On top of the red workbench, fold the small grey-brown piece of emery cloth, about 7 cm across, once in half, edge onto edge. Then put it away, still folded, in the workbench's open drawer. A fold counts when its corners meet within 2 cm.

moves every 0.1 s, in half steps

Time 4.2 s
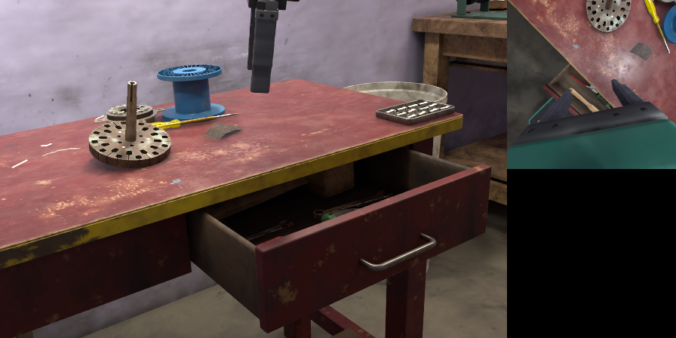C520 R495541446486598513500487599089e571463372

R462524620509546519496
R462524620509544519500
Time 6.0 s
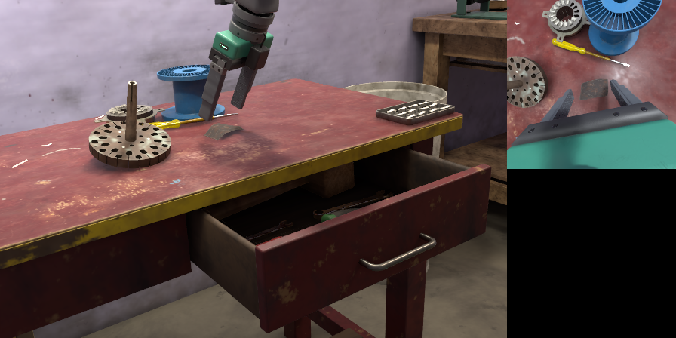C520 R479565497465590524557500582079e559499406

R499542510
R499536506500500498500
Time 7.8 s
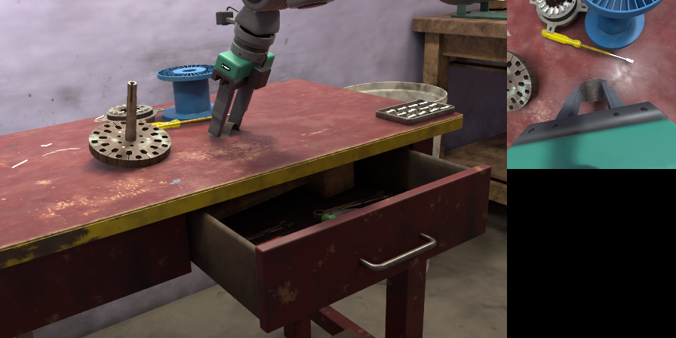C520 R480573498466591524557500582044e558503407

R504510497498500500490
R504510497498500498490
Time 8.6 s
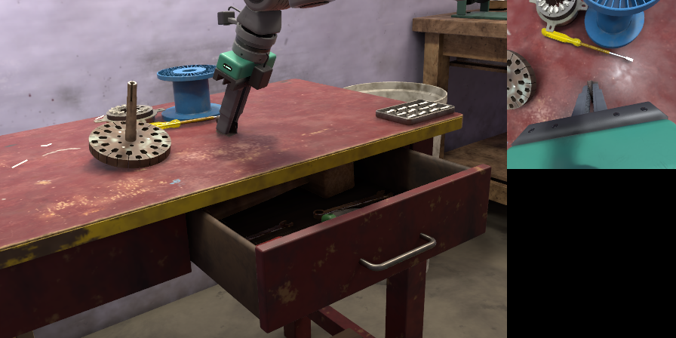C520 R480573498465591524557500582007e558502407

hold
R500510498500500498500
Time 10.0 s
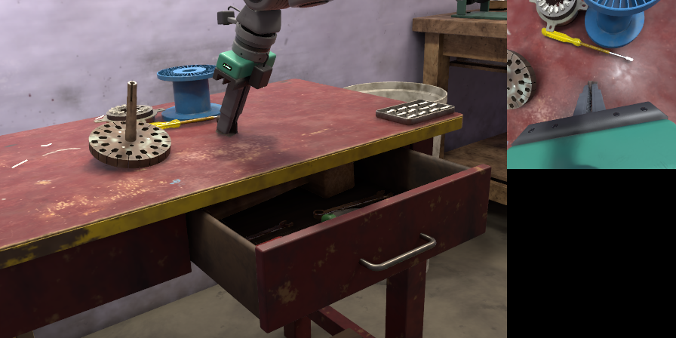C520 R480573497466591524557500582006e558502407

R500500500
R502502498500500500495
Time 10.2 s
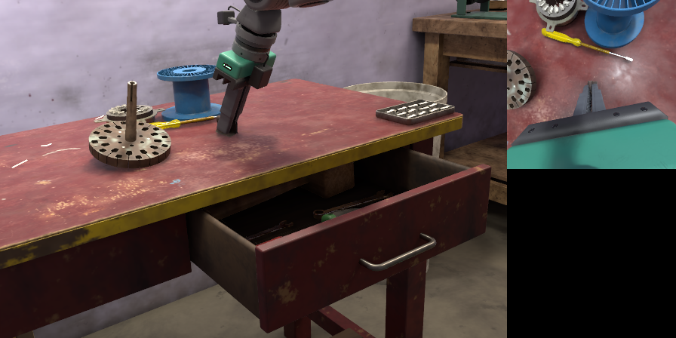C520 R480573497466591524557500582007e558502407

hold
R500500500
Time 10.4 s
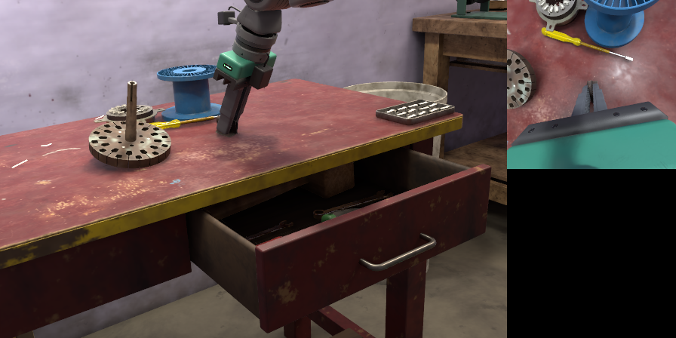C520 R481573497466591524557500582006e558501407

hold
hold
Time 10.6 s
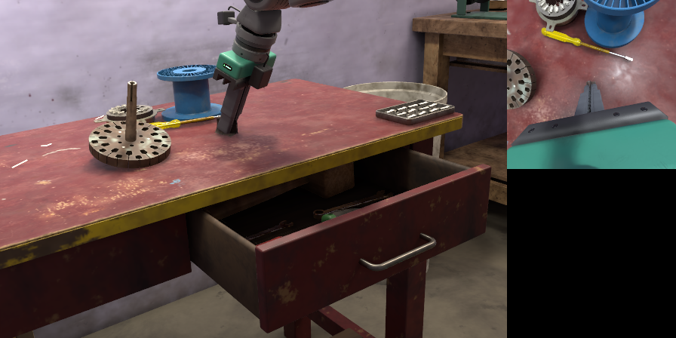C520 R481573497466591524557500582003e558502407

hold
R509494493502502498500
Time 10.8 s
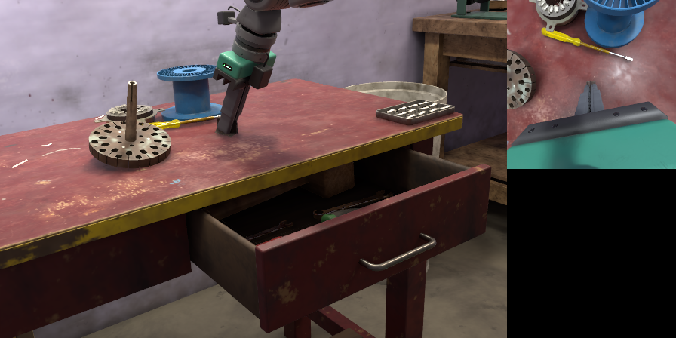C520 R481573497466591524557500582003e558502407

R522486485505504493500
R542484470507506491500
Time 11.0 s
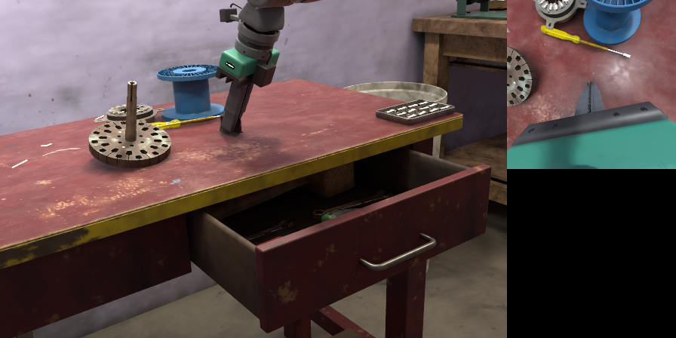C520 R483571495468591526558497581002e559497404

R561488457507506489500
R573494447507506489500
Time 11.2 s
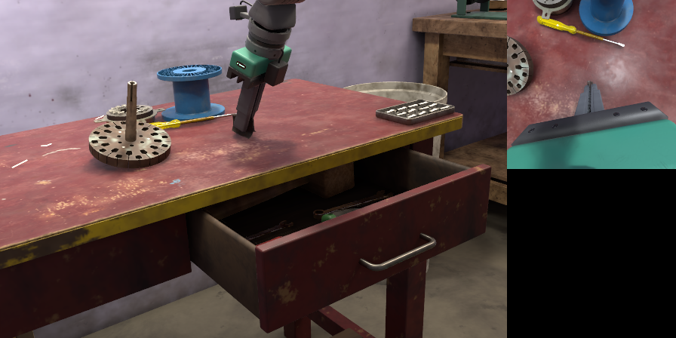C520 R490570491472591530560493580002e562488399

R577498445506506487500
R568502450
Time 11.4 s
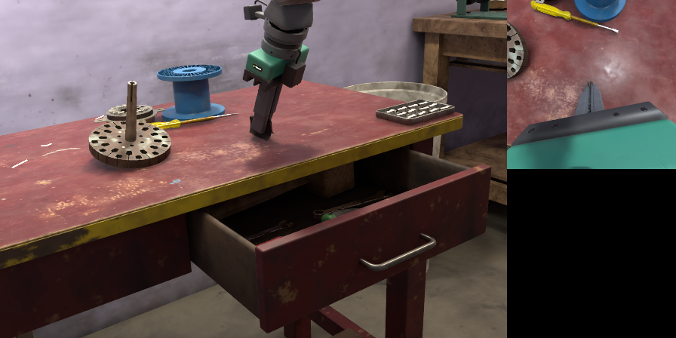C520 R498570485476591532561489578002e565480393

R557504458501502494500
R542508470
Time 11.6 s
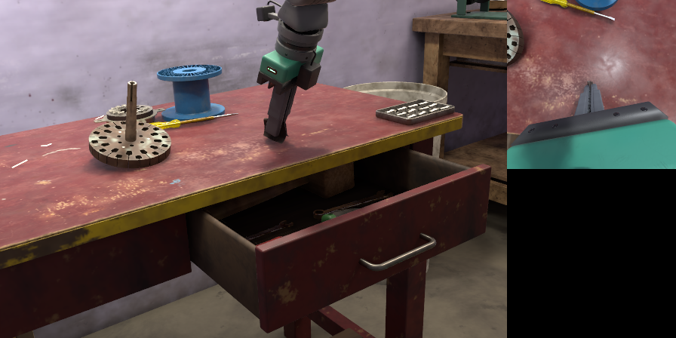C520 R504571481477592533561487578002e568475388

R529510480500500498520
R515506492
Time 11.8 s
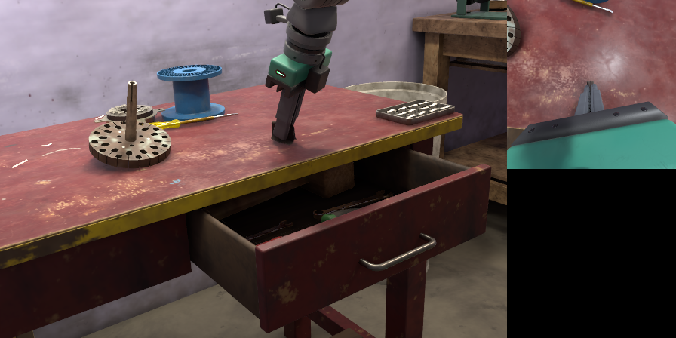C520 R506572479477592533561487578002e570473387

R506502499
hold
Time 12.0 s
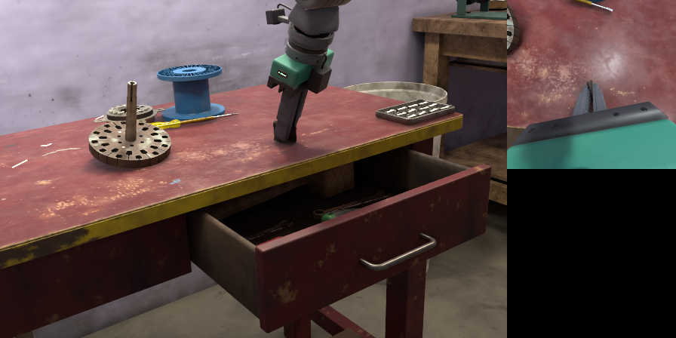C520 R507572480477592533561487578013e570473386

R502500502
hold
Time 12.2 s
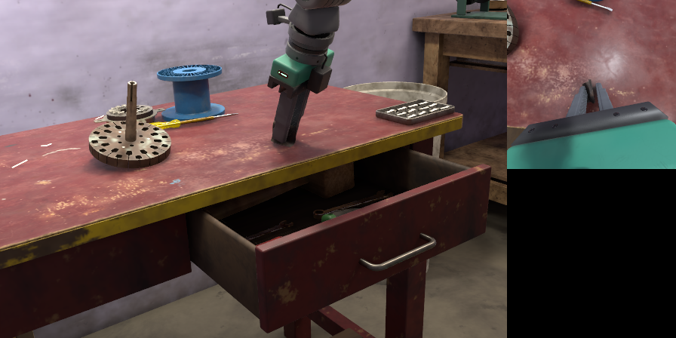C520 R507572480477592533561487578022e570473387

R501500504498500498500
R500498502493500495500
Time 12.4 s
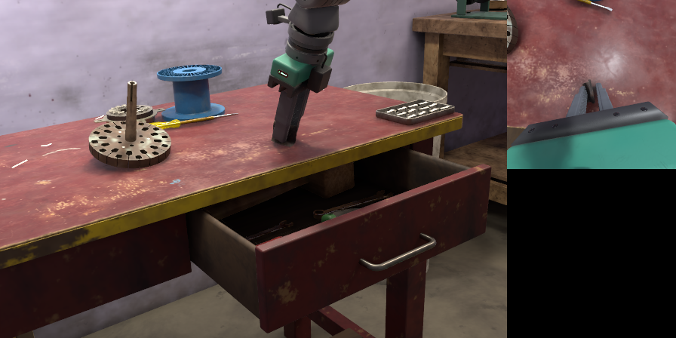C520 R507572480478592532561488578022e570474387

R502494500486500490500
R502488500473498480500
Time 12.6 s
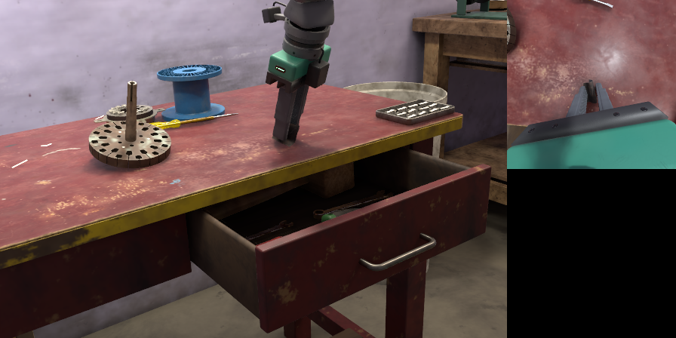C520 R507571480482595526560489579022e569475389

R504484499462496473500
R504484501469496478500
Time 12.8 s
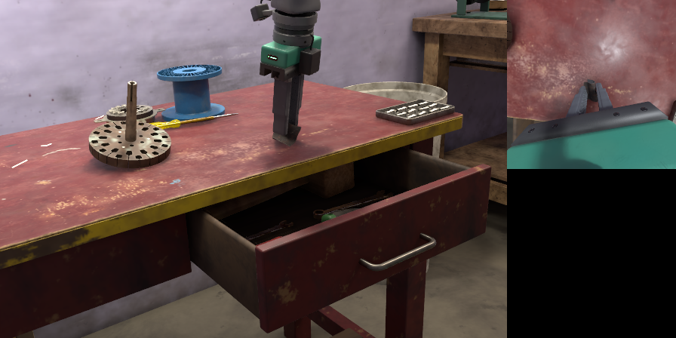C520 R507569480491599513558495581022e565480394

R508486503482498486500
R514490514
